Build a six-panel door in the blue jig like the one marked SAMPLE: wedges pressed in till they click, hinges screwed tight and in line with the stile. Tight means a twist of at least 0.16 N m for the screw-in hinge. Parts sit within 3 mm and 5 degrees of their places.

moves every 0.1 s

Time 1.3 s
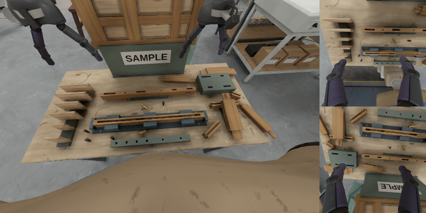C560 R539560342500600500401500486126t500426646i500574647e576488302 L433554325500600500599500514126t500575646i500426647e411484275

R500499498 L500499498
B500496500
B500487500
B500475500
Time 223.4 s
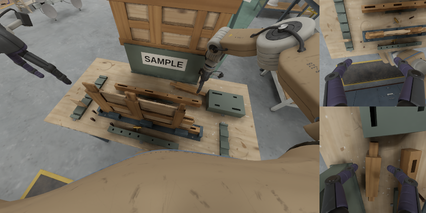C560 R566636366499600499462499408071t500455646i500543646e579539318 L415562313510599503595492470103t500560646i500440647e387487259

hold
hold
R500508497501500499500
R500517495
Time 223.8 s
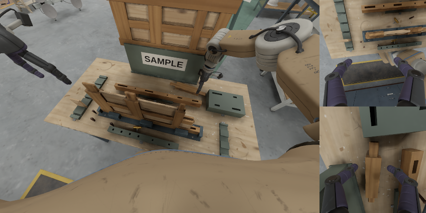C560 R566638366500600499462499408071t500455646i500543646e579540318 L415562313510599504595492470103t500560646i500440647e387487259

R500520495
R500517497
R500515498
R500513498
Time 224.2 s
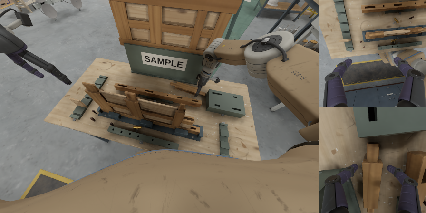C560 R566646365500600499462500408071t500455646i500543646e576546318 L415562313510599504595492470103t500560646i500440647e387487259

R500507498
R501501498
hold
Rt500506500i500494500
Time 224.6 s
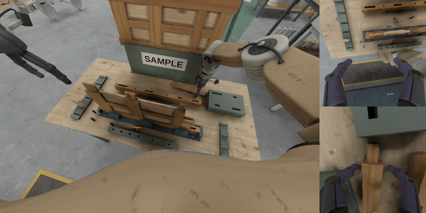C560 R566647365500600500462500408071t500455646i500543646e575548317 L415562313510599504595492470103t500560646i500440647e387487259

Rt500512500i500488500
Rt500512500i500488500
Rt500512500i500488500
Rt500502500i500498500
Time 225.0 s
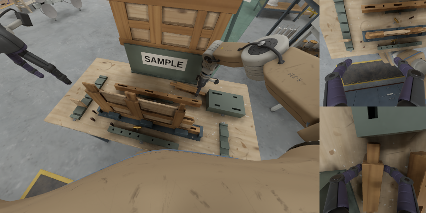C560 R566647365500600500462500408045t500469646i500531647e575548317 L415562313510599504595492470103t500560646i500440647e387487259

Rt500504499i500494499
Rt500508497i500488497
Rt500511497i500484496
R501497498i500486497
R501490498t500510498
R500481498
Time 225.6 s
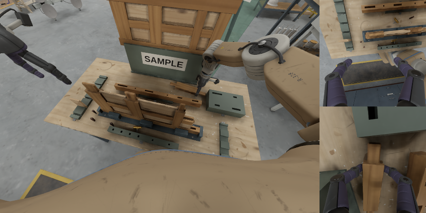C560 R566646365500600500462500407041t500471646i500528646e576547318 L415562313510599503595492470103t500560646i500440647e387487259

R500473497
R500470497i500486497
R501465498
R500462498
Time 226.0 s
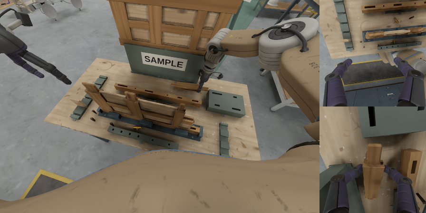C560 R566635365500600500462500408040t500471646i500528646e581538318 L415562313510599503595492470103t500560646i500440647e387487259

R499457498
R499455498
R499453498
R499453498
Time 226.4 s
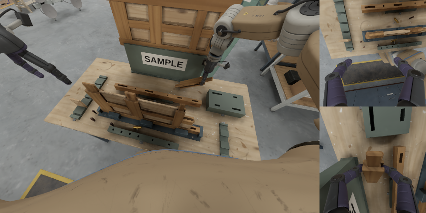C560 R565617365500600500462500408040t500471646i500528646e584527317 L415562313510599503595492470103t500560646i500440647e387487259

R498454498
R497455499
R495458500
R495463500500501500500
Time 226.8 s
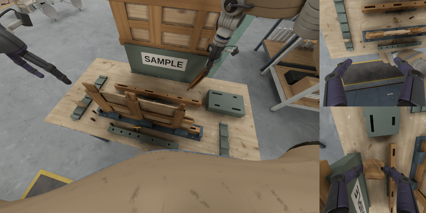C560 R564599366500600500462500408039t500472646i500527646e583516316 L415562313510599503595492470103t500560646i500440647e387487259

R496478499
R499491498
hold
hold
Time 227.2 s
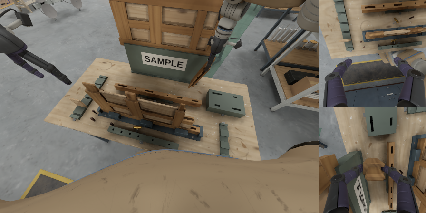C560 R563594366500600500461500408039t500472646i500527646e581514315 L415562313510599503595492470103t500560646i500440647e387487259

hold
hold
B499496501
B494486500
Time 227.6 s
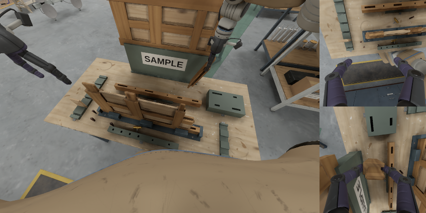C560 R563594366500600500461500408039t500472646i500527646e581514315 L415562313510599503595491470103t500560646i500440647e387487259

B489475499
B488471499
B491476499
hold
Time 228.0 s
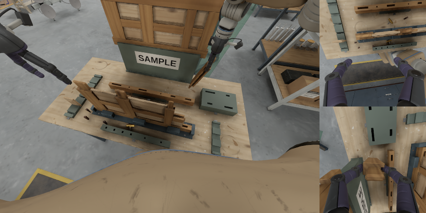C560 R563594366500600500461500408039t500472646i500527646e580514316 L415561313509599504595492470103t500560646i500440647e385487259

hold
hold
hold
hold
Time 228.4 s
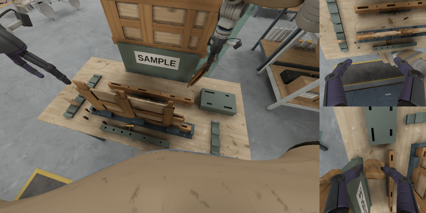C560 R563594366501600500461500408039t500472646i500527646e582514315 L415562313510599503595491470103t500560646i500440647e388487259

hold
hold
hold
hold
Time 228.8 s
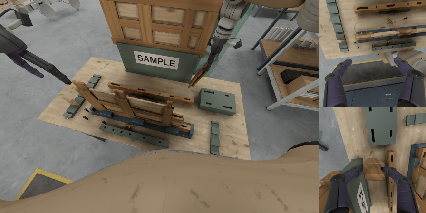C560 R563594366500600500461500408039t500472646i500527646e581514315 L415562313510599504595492470103t500560646i500440647e387487259

hold
R499487492499503500500
R496477485498508500500t500517495i500477492e496481495
R490477471495516499500t500526490i500465484e500475491
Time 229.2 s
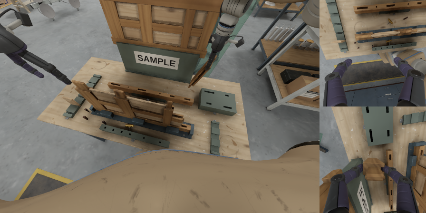C560 R562590364500600499456499410038t500472646i500527646e581510314 L415562313510599503595492470103t500560646i500440647e387487259

R485483457492524498500t500527489i500462482e503478490
R483486448490530498500t500528488i500460481e507481490
R482487445490532498500t500528489e509481489
R482488445491532497500e510482488
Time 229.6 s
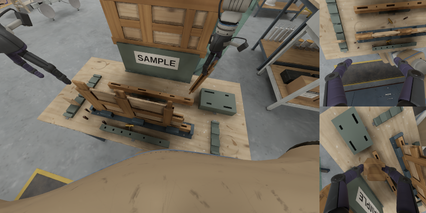C560 R555584345501599488426492434037t500474645i500527646e586501309 L415562313510599503595491470103t500560646i500440647e387487259

R482489444491533497500t500527490e512486489
R482488444492533497500e513489489
R481489443492533497500e515495492
R481493444493532497500e516503496
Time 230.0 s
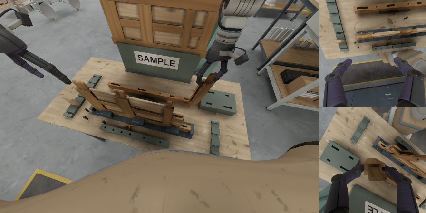C560 R548579322498598478403492475037t500475645i500528647e592495305 L415562313510599503595491470103t500560646i500440647e387487259

R481497447494529497500e514507499
R483500451495526497500e510508501
R486502460496521498500
R490507472497516498500t500525490
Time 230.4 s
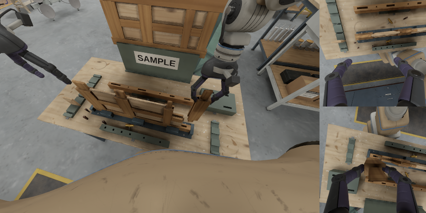C560 R541580303494597475401497512036t500475645i500528647e597498304 L415562313510599503595491470103t500560646i500440647e387487259

R494511484498511499500
R497508492498506500500
hold
hold
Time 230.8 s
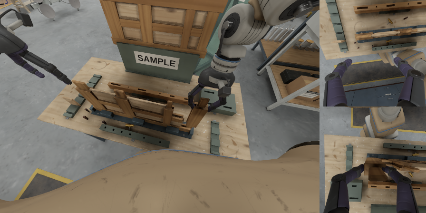C560 R539583299493596473402499522036t500475645i500528647e597501306 L415562313510599503595491470103t500560646i500440647e387487259

hold
R500499499t500524491i500460481
hold
R498503500502501502500
R496507501504502503500
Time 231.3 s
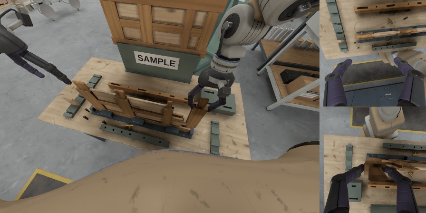C560 R539584299492596474403498522036t500475645i500528647e598501306 L415562313510599504595492470103t500560646i500440647e387487259

R495506501503502503500
R495503501
R495501501
R495501500
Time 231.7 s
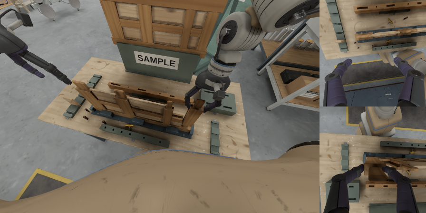C560 R537586300489596476403495524036t500475645i500528647e597503307 L415562313510599504595492470103t500560646i500440647e387487259

hold
R499499499
hold
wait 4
R501500498
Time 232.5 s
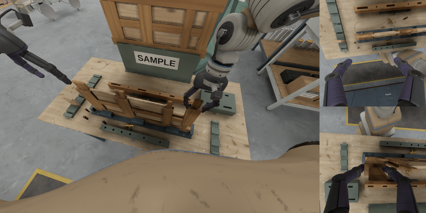C560 R536587300489597476403495524036t500475645i500528647e596503308 L415562313510599504595492470103t500560646i500440647e387487259

R501501498501500501500
R501503498
R501504499
R500505499
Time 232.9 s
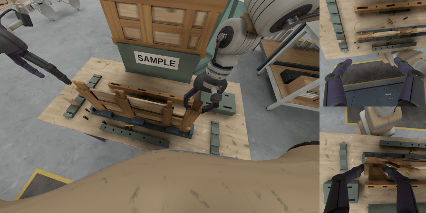C560 R536589300488597477403494524036t500475645i500528647e597504308 L415562313510599504595492470103t500560646i500440647e387487259

R500505499
R500504499
R500504499
R500504499
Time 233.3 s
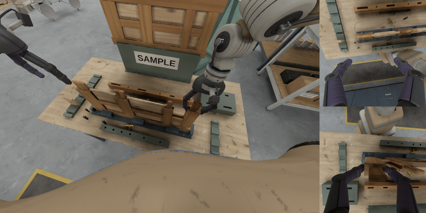C560 R536591300488597477403494524036t500475645i500528647e596506309 L415562313510599504595492470103t500560646i500440647e387487259

R501504499
R501504499
R500505498
R500505498
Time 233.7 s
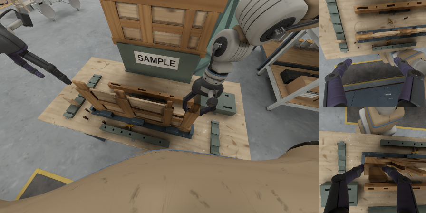C560 R536594300488597477403494524036t500475645i500528647e596507310 L415562313510599504595492470103t500560646i500440647e387487259

R500505499
R501504499
R501504499
R500504499
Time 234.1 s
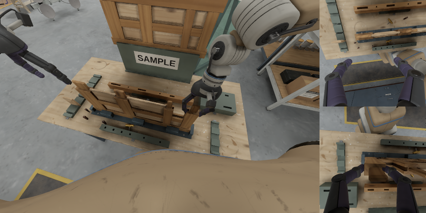C560 R536596300488597477403494524036t500475645i500528647e596509310 L415562313510599504595492470103t500560646i500440647e387487259

R500505499
R500505499t500523492i500460480
R501503499
R501501499
